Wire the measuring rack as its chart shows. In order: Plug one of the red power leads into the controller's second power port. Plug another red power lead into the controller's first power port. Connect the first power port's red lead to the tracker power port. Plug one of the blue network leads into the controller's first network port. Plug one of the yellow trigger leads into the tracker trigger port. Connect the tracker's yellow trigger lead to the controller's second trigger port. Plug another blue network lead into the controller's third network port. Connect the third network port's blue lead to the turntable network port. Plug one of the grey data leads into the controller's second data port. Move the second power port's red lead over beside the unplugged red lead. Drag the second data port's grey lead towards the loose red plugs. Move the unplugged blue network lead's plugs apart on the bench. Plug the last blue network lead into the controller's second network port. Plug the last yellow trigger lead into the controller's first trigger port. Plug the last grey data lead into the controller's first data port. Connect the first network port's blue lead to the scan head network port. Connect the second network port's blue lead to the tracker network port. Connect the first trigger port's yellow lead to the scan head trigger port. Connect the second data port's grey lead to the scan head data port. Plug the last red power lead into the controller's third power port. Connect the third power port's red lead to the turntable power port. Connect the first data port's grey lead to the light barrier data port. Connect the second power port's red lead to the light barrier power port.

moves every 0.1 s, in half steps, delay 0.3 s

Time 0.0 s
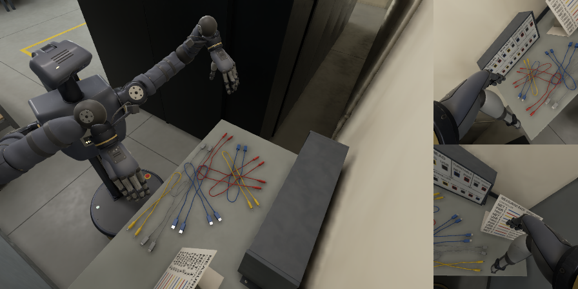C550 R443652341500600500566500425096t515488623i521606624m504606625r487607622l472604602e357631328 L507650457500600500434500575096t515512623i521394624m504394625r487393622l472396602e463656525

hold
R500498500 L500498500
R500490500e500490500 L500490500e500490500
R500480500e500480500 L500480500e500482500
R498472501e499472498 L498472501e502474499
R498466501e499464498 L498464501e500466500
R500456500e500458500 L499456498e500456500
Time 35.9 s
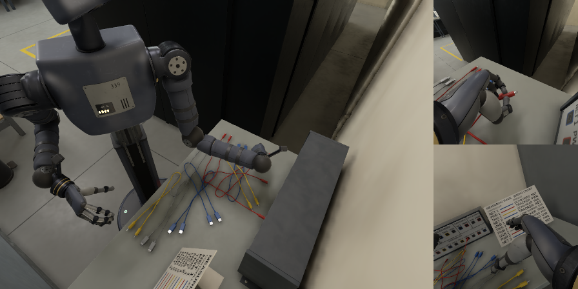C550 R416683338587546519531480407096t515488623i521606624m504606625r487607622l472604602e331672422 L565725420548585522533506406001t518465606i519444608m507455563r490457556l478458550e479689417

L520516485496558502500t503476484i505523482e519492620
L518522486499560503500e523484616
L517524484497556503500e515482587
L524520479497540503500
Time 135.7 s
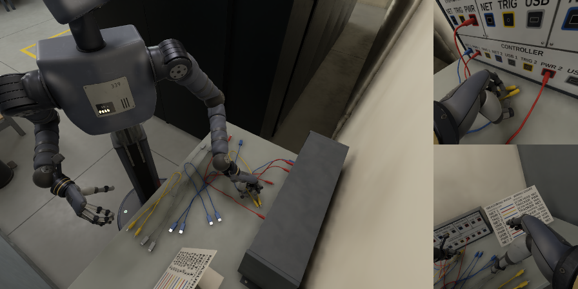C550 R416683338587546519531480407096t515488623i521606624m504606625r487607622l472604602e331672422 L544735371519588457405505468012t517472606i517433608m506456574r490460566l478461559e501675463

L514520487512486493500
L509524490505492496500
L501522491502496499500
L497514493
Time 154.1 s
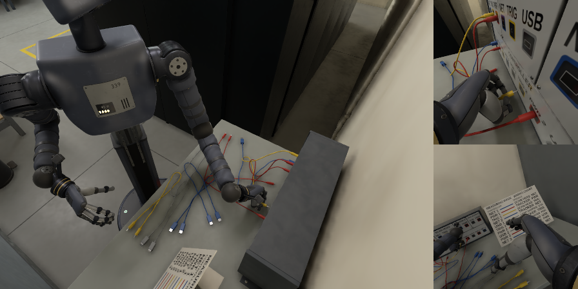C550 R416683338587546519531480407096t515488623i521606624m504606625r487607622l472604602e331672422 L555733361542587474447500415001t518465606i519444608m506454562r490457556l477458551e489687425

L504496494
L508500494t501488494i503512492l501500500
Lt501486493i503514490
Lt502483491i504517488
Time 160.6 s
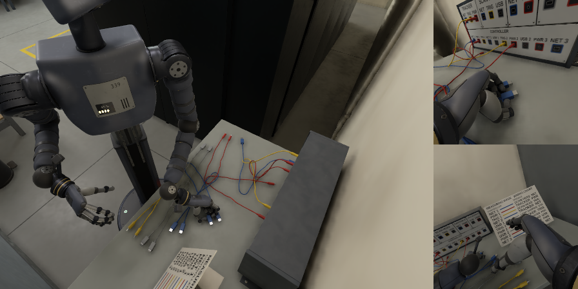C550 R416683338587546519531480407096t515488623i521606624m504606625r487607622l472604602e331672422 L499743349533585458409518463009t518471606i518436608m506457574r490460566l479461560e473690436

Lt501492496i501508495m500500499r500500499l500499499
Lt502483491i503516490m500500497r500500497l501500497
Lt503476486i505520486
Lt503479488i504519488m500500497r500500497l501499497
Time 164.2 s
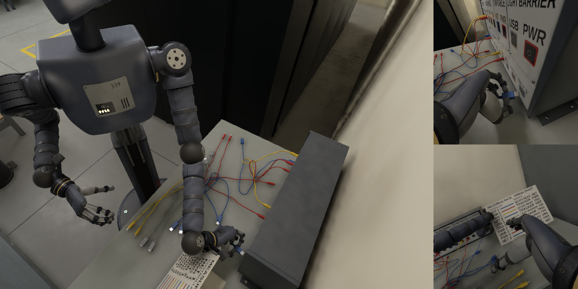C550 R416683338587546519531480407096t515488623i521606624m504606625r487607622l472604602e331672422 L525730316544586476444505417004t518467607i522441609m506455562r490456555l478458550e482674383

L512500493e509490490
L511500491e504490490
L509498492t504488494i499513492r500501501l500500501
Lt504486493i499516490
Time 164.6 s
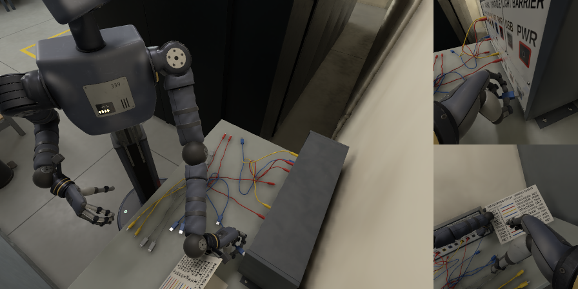C550 R416683338587546519531480407096t515488623i521606624m504606625r487607622l472604602e331672422 L527730315545586477445506417004t518467607i522441609m506455562r490456555l478458550e484671381

Lt505484491i499518488
Lt506482489i500520486
Lt507479487i503522484
Lt507477485i504524482
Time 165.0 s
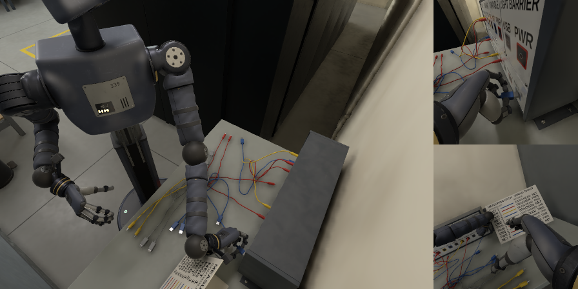C550 R416683338587546519531480407096t515488623i521606624m504606625r487607622l472604602e331672422 L528729314545586477445506417004t516467606i523440609m506455562r490457556l478458551e485670380

L506502498
hold
hold
hold
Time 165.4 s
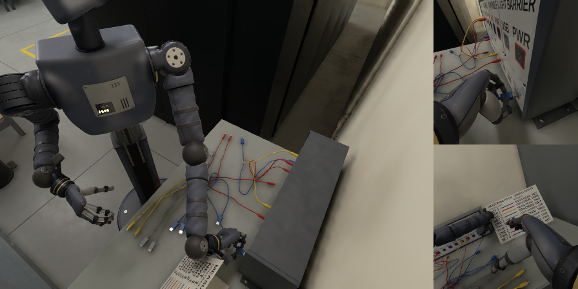C550 R416683338587546519531480407096t515488623i521606624m504606625r487607622l472604602e331672422 L528729314545586477445506417004t517467607i518440609m506455562r490457556l478458551e485670380

hold
hold
L503500501
L500500504
L497500508
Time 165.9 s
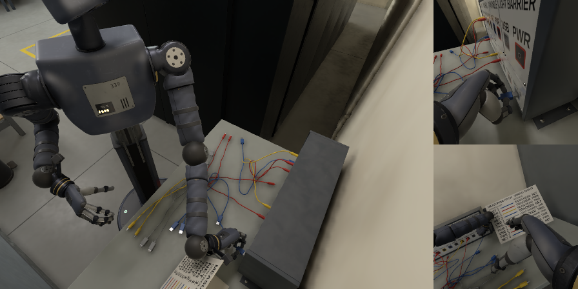C550 R416683338587546519531480407096t515488623i521606624m504606625r487607622l472604602e331672422 L528729314545586477445506417004t517467606i518440609m506455562r490457556l478458551e485670380

L495502509
L496500506
Lt502480487i504520485r499499499
L498500501t502484491i503516489m500499499r499499498l500500499
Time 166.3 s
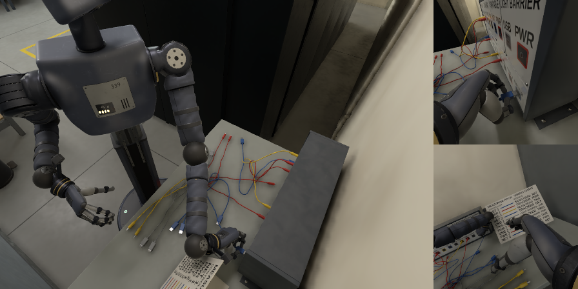C550 R416683338587546519531480407096t515488623i521606624m504606625r487607622l472604602e331672422 L528730315545586477445506417004t520467607i518440609m506455562r490457556l478458551e485671381

Lt502489494i502512492
Lr500500499
Lt501489494i502511493
hold
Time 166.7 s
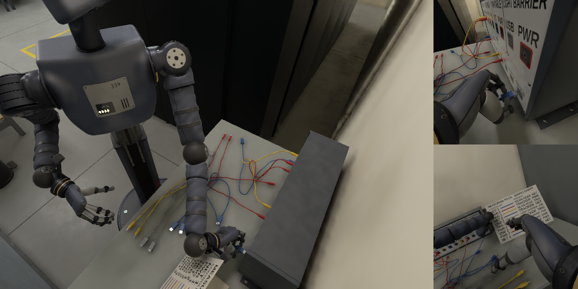C550 R416683338587546519531480407096t515488623i521606624m504606625r487607622l472604602e331672422 L527730315545586477445506417005t520468607i519441609m506455562r489456555l478458550e485672382

L500500500
Lm500501501r500500501l501500501
hold
L500500500
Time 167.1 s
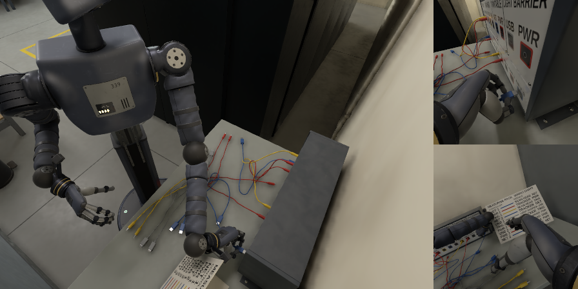C550 R416683338587546519531480407096t515488623i521606624m504606625r487607622l472604602e331672422 L527730315545586477445506417005t520468607i518441608m506454561r490457555l477458550e485672382

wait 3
L497500499498504501500
L496502500498508501500
L497502499
L503500497
L507498495
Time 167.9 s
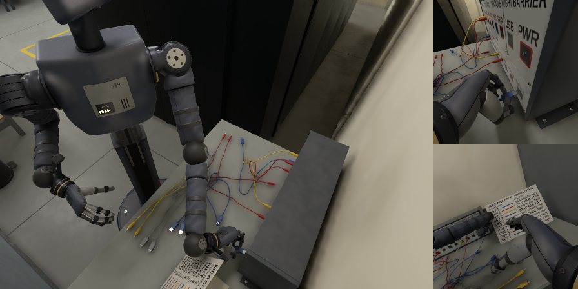C550 R416683338587546519531480407096t515488623i521606624m504606625r487607622l472604602e331672422 L527730315544586476444505417005t520468607i518441608m506455562r490457556l478458551e485672383

L508500494
L510500493t499489493
L512500493
Lt500486493i503513492
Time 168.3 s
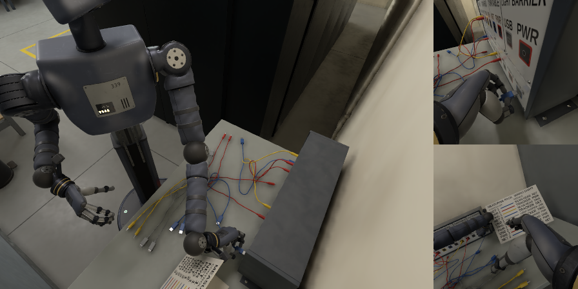C550 R416683338587546519531480407096t515488623i521606624m504606625r487607622l472604602e331672422 L527730315543586474442505419005t520468607i518441608m506455562r490457556l478458551e485673383

Lt501484491i503516490
hold
hold
Lt503482490i501518488
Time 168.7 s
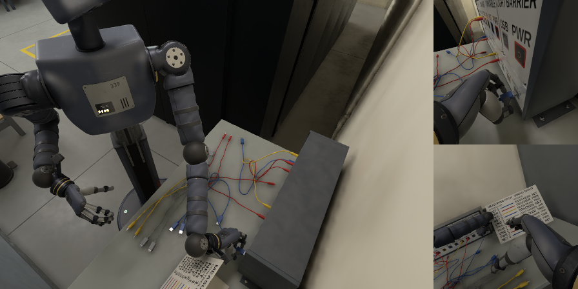C550 R416683338587546519531480407096t515488623i521606624m504606625r487607622l472604602e331672422 L528730314544586474442505419005t518468607i519440608m506455562r490457556l478458551e485671382

L502500495t504479487i502521485
L505500491t504477485i503523483
L509500490
L510498487
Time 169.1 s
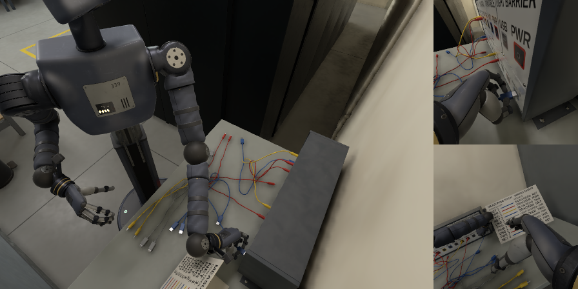C550 R416683338587546519531480407096t515488623i521606624m504606625r487607622l472604602e331672422 L529730314544586474442505419004t517467607i520440608m506455562r490457556l478458551e485671382

L513498484
L514500483
L516500482
L518502481
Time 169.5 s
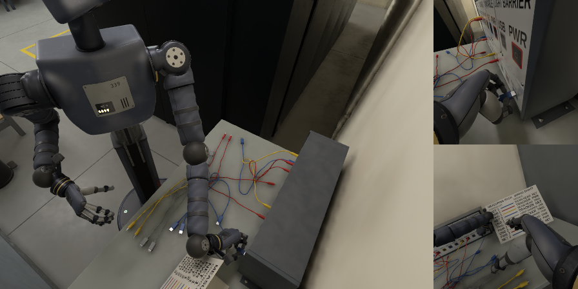C550 R416683339587546519531480407096t515488623i521606624m504606625r487607622l472604602e331672422 L529730313543586475442505419005t517467607i518440608m506455562r490457556l478458551e485670380

L517502480
L516502482
hold
hold
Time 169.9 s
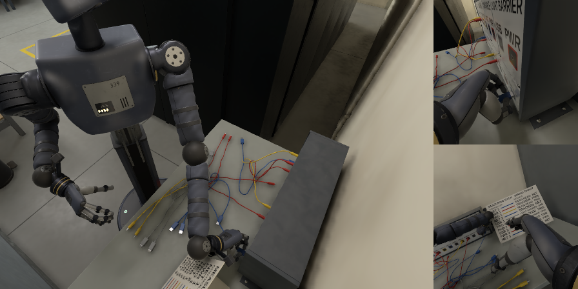C550 R416683339587546519531480407096t515488623i521606624m504606625r487607622l472604602e331672422 L530729312544586475442505419005t517467607i518440608m506455562r490457556l478458551e485669378

hold
hold
hold
hold
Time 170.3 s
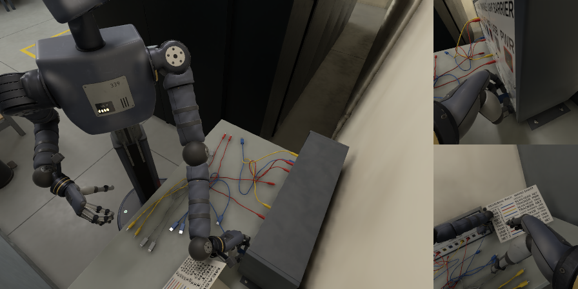C550 R416683339587546519531480407096t515488623i521606624m504606625r487607622l472604602e331672422 L531729311544586475442505419004t518467607i518440608m506455562r490457556l478458551e486668377

L501502497t502485492i503516491e509500505
L495500504500500500500t500497499i500503499e510508513
L495500504t500501500i500499500
L495500504t500503500i500497500
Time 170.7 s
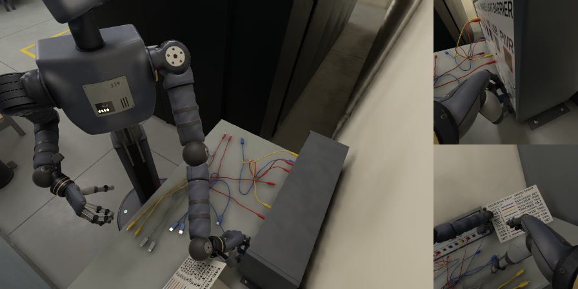C550 R416683339587546519531480407096t515488623i521606624m504606625r487607622l472604602e331672422 L531729311544586475442505419004t518467607i518440608m506455562r490457556l478458551e486668377

Lt500505501i500496500
Lt499505500i499494500m500501502r500501501l500501501
Lm500501506r500501502l501502504
Lm500501508r500502506l500501503
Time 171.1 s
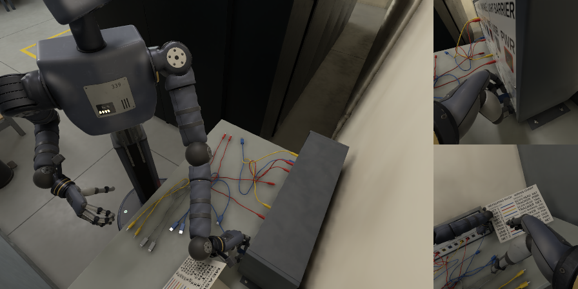C550 R417683338587546519531480407096t515488623i521606624m504606625r487607622l472604602e331672422 L531729311544586475442505419006t518468607i518439608m506455562r490457556l478458551e487669379

Lm500501507r500501504l501502506
L496500502m500500506r500502506l500501503
L488502507496496500500r500501505l500500503
L481508510493494499500r500501503l500500502
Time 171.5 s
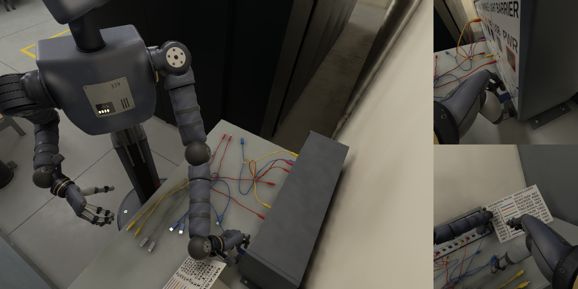C550 R416683338587546519531480407096t515488623i521606624m504606625r487607622l472604602e331672422 L531729312544586475442505419013t517473607i517433608m506456568r490458558l478459554e487669379

L478510514490494498500r500500502
L478510514490494498500m500500501
L486506508l501500501
L494502502
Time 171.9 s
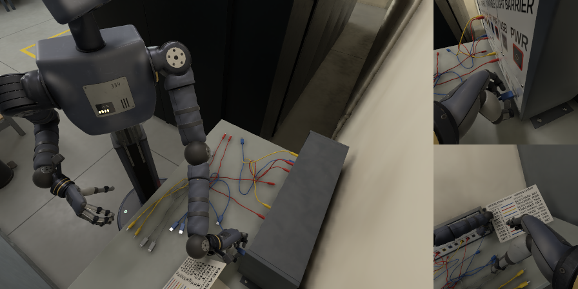C550 R416683338587546519531480407096t515488623i521606624m504606625r487607622l472604602e331672422 L528730313545585473444503417013t517473607i517433608m506457574r490460565l478460558e486671381

hold
Lt501496500i501505500
Lt501495500i501506500
hold
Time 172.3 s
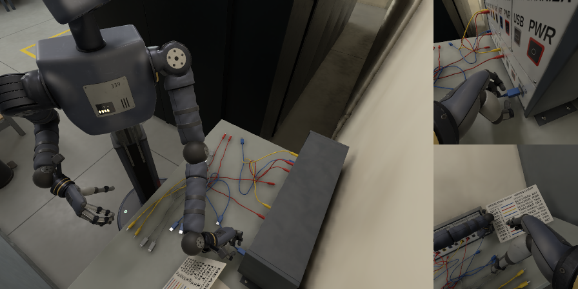C550 R416683338587546519531480407096t515488623i521606624m504606625r487607622l472604602e331672422 L525731315546584471446500416013t517473607i517433608m506457574r490460566l479461559e485673384

Li500506500
Lt500499500i500506500
Lt500498499i500501499
Lt500497500i500499499
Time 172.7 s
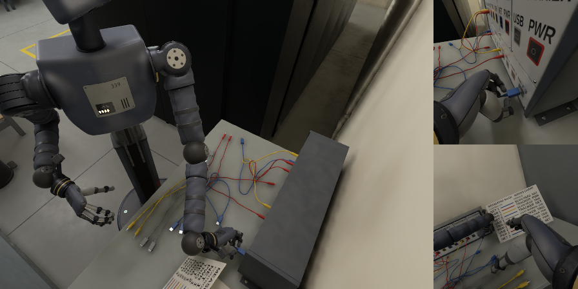C550 R416683338587546519531480407096t515488623i521606624m504606625r487607622l472604602e331672422 L525731315546584471446500416006t518469607i518438608m506457574r490460566l479461559e485673384

Lt500496500
Lt500497498i501505498
Lt501489493i503514492m500500497r500500498l500500498
Lt502481488i504521487r500500497
